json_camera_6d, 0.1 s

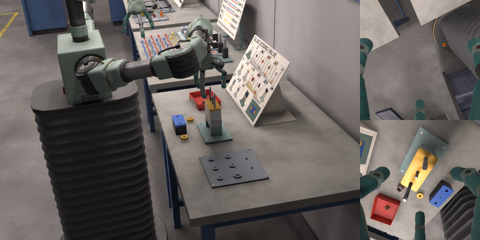R 113 -123 1682, 17 87 46, -97 23 -7, 100, tips 0 -58 147, 50 29 147, -50 29 147. L -192 -427 2057, 7 89 45, 25 42 -87, 142, tips 0 82 147, 71 -41 147, -71 -41 147. Base. Camera 864, -7 -89 -45
{"right": {"position": [0.113, -0.123, 1.682], "rotation": [0.167, 0.437, -0.884, -0.971, 0.226, -0.072], "gripper": 0.100, "thumb": [0.000, -0.058, 0.147], "index": [0.050, 0.029, 0.147], "middle": [-0.050, 0.029, 0.147]}, "left": {"position": [-0.192, -0.427, 2.057], "rotation": [0.965, -0.179, 0.194, 0.253, 0.421, -0.871], "gripper": 0.142, "thumb": [0.000, 0.082, 0.147], "index": [0.071, -0.041, 0.147], "middle": [-0.071, -0.041, 0.147]}, "base": [0.000, 0.000, 0.000]}

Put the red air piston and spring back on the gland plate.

{"right": {"position": [0.111, -0.136, 1.676], "rotation": [0.167, 0.436, -0.884, -0.972, 0.225, -0.072], "gripper": 0.098, "thumb": [0.000, -0.057, 0.147], "index": [0.049, 0.028, 0.146], "middle": [-0.049, 0.028, 0.146]}, "left": {"position": [-0.192, -0.427, 2.057], "rotation": [0.965, -0.178, 0.194, 0.253, 0.421, -0.871], "gripper": 0.142, "thumb": [0.000, 0.082, 0.147], "index": [0.071, -0.041, 0.147], "middle": [-0.071, -0.041, 0.147]}, "base": [0.000, 0.000, 0.000]}
